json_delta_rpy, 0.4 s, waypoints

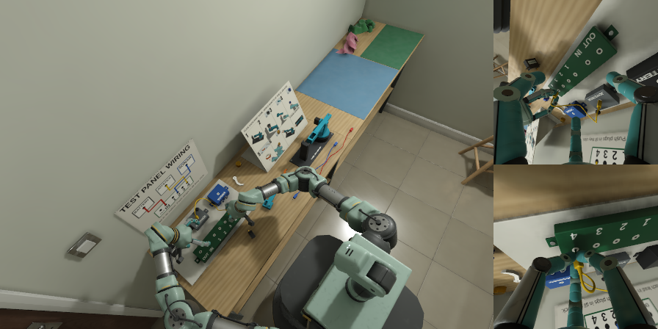R 590 -5 882, 40 18 -90, 47 80 37, 7, tips 0 -8 147, 9 4 147, -15 8 148. L 598 183 973, -12 -39 -92, 28 87 -40, 104, tips 0 60 147, 52 -30 147, -52 -30 146. Base. Camera 142 212 2069, 41 -34 -85, -75 -65 -10

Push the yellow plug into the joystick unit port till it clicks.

{"right": {"position": {"x": -0.3, "y": 0.9, "z": -6.0}, "rotation": {"roll": -0.8, "pitch": -1.1, "yaw": 0.1}, "grip": 0.00, "thumb": {"thumb_x": 0.0, "thumb_y": 0.7, "thumb_z": -0.2}, "index": {"index_x": -6.8, "index_y": -3.2, "index_z": -3.2}, "middle": {"middle_x": 4.8, "middle_y": -0.1, "middle_z": -1.7}}, "left": {"position": {"x": -0.7, "y": -0.4, "z": 0.5}, "thumb": {"thumb_x": 0.0, "thumb_y": 0.1, "thumb_z": 0.1}, "index": {"index_x": 0.0, "index_y": -0.1, "index_z": -0.5}, "middle": {"middle_x": -0.3, "middle_y": -0.2, "middle_z": 0.0}}, "base": {"forward": 0.5, "left": 0.8, "turn_left": 0.0}}
